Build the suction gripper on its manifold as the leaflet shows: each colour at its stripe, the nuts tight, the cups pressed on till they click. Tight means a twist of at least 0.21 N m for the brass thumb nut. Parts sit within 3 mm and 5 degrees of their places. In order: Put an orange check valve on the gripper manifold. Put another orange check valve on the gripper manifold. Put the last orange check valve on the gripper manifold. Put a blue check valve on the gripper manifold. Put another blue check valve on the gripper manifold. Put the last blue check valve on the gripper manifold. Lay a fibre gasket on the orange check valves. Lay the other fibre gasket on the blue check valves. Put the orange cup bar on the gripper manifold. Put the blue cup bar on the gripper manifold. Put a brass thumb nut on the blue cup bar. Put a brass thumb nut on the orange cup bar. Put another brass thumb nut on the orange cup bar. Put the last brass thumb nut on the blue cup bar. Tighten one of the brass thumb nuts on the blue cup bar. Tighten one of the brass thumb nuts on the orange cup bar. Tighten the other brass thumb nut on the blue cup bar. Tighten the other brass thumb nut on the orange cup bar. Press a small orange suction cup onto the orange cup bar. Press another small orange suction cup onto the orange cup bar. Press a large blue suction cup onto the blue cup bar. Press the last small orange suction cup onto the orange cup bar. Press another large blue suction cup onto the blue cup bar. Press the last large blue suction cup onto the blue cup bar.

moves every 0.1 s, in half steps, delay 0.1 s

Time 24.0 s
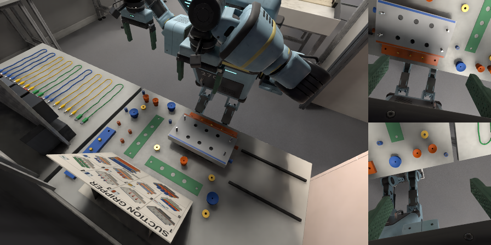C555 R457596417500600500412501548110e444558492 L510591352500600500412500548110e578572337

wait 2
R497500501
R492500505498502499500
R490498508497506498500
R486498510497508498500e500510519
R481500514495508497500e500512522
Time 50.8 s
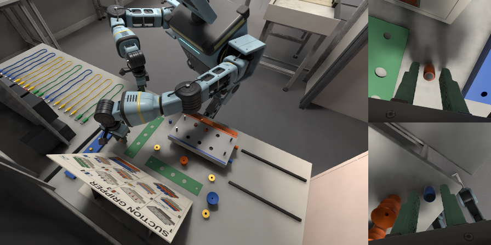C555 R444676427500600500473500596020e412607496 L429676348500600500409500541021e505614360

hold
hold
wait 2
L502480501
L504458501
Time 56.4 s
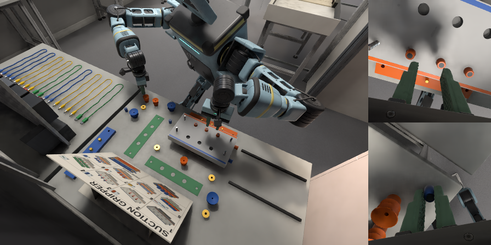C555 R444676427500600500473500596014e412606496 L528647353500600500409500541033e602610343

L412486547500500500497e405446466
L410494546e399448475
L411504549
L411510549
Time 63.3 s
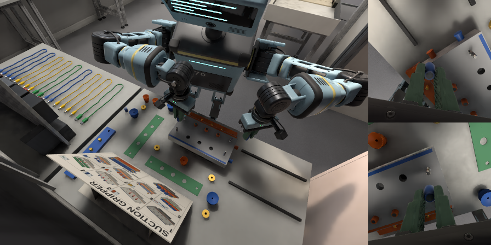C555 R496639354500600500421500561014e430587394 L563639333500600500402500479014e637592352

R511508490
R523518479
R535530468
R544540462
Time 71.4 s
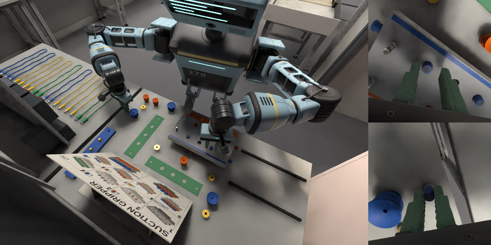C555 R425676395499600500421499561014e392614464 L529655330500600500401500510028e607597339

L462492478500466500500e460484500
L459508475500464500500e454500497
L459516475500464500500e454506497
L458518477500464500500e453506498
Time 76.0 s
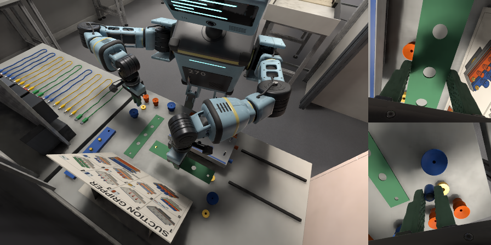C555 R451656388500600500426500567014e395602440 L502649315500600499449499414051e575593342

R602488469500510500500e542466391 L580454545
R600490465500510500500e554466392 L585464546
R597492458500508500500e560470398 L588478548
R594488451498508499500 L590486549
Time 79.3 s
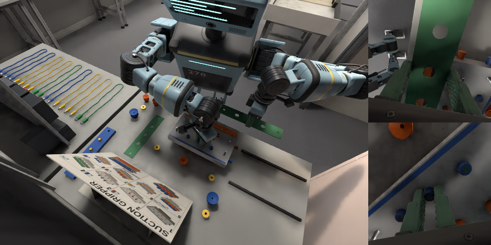C555 R519660337502600501447500585018e455598379 L570639352500600500449500414051e647591359

hold
R499488502
R497470501
R485452505500498500500
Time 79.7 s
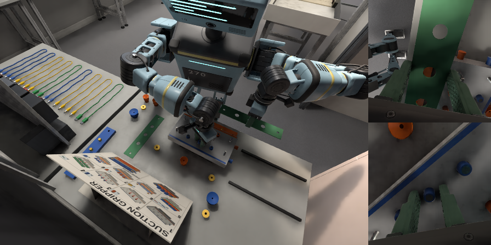C555 R519660338502600501447500585028e455598379 L570639352500600500449500414051e647591359

R466440511502496501500
R443446518502492501540e450468525 L491502499
R421470525500484500500e429480532 L475506498
R408496531500480500500e415496538 L454514497e457484474
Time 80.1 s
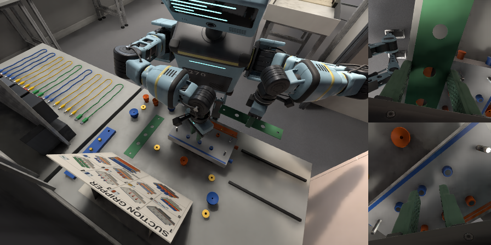C555 R512649340501600501444500583032e448592383 L569639352500600500449500414051e646591358

R404514530502480501500 L435520493e441478466
R407524530502478501500 L423520490
R408532531502478501500 L418522490
R411534530500480500500 L414524492
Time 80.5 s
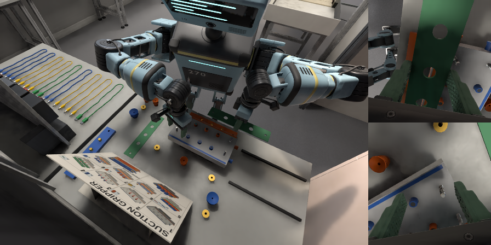C555 R489651347501600501430500571068e425595395 L554644350501600501449501414051e629587349

R412536529500480500500 L414524492
R411538530500478500500e436520558 L423522493499498502500
R411538530499478502500 L437518494
R420532527499482502500 L454514497e453496491
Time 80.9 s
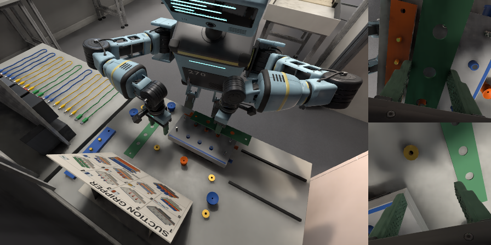C555 R469660354501600500419501559068e411600408 L537649349500600500450500413051e612587343

R435526522502486501500 L473508497
R454520515502488501500 L485502497
R470512509500492500500 L496502499
R483506503
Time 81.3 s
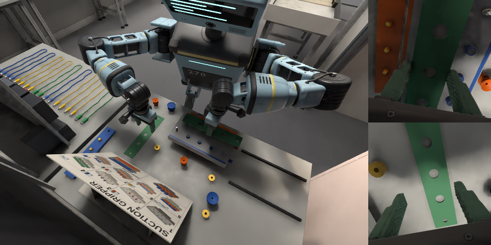C555 R457665358500600500414500551068e405604415 L531650348500600500450500413051e608587342

hold
hold
hold
L495500508
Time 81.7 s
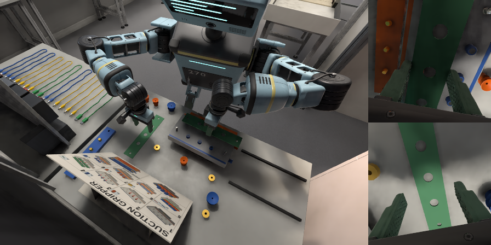C555 R455665359500600500413500550068e404604416 L531651348500600500450500413051e608587342

L490502520
L489502524498502499500
L489504521
L490506515
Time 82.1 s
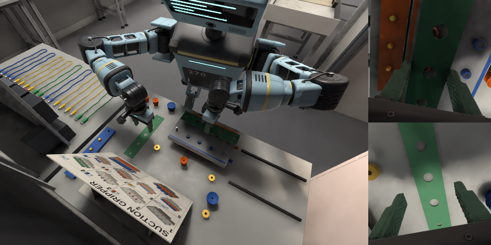C555 R455665359500600500413500550068e404604416 L529651352500600499450500414051e606586342

L496508507
L499510502
R500504500 L502514501
R499524497 L500518500
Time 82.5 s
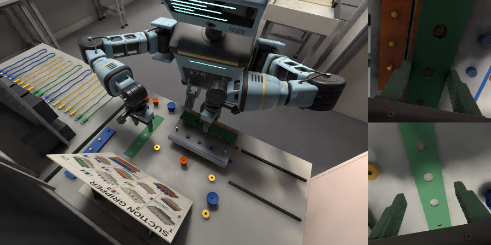C555 R455666359500600500413500550068e404604416 L528654354500600500449500414051e604587342

R499544497 L500524500
R499556494500502500500 L500528500
R499556494 L500528500
R499542497e505514492 L500522500
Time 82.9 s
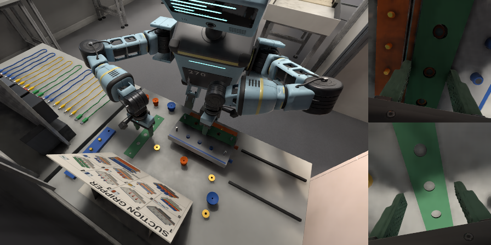C555 R455675358500600500414500551068e404608415 L528659354500600500449500414051e603589341

R501524498 L500516500
R500510500 L500510500
hold
hold
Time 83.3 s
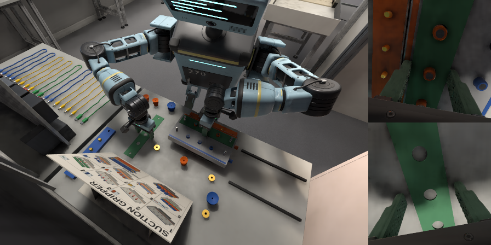C555 R455680358500600500414500551068e405610414 L528661354500600500449500414051e603591340

R500502500500500500473
hold
hold
hold
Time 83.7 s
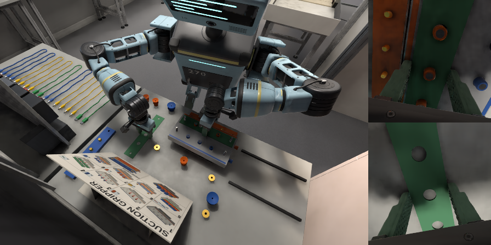C555 R455680358501600500414501551051e405611414 L528661354500600500449500414051e603591340

hold
hold
L500504500500500500514
L500504500500500500511
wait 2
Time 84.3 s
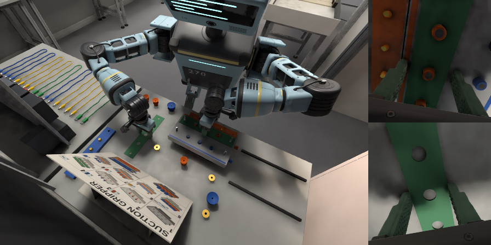C555 R455680358501600500414501551051e405611414 L528661354500600500450500414062e603591340

L502494504
L504480505500504500500
L505472508500512500500
L505478510500522500500
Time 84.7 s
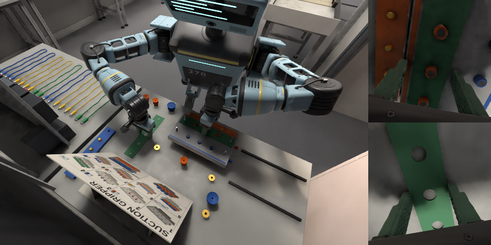C555 R455680358500600500414501551051e405611414 L529658355500600500446500416062e604589341

L507486512500532500500
L508492513500536500500
L508496513500538500500
L509498515500538500500e505496503
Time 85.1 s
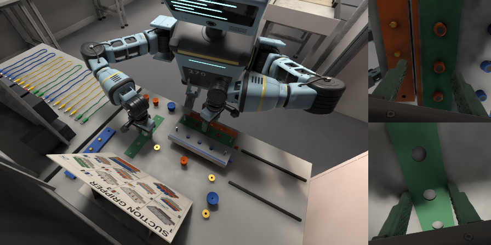C555 R455680358501600500414501551051e405611414 L531656358500600499426499433062e605590341

L509498515500536500500
L508498517500536500500
L509500515500538500500
L509502515501538498500
